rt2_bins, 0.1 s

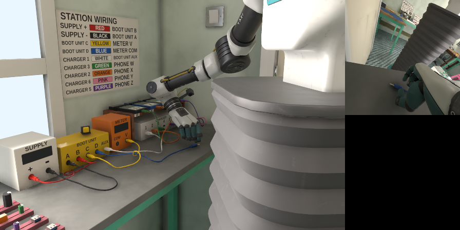R 121 -571 19, -19 1 -98, -48 87 10, 12, tips 17 28 106, 17 66 108, 7 43 74, -10 40 66, -22 40 59. Base. Camera 245 434 361, -5 -97 -23, -100 5 0

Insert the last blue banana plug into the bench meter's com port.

0 129 128 124 129 128 129 222 128 128 128 128 128 128 128 128 128 128 128 128 128 128 128 128 128 128
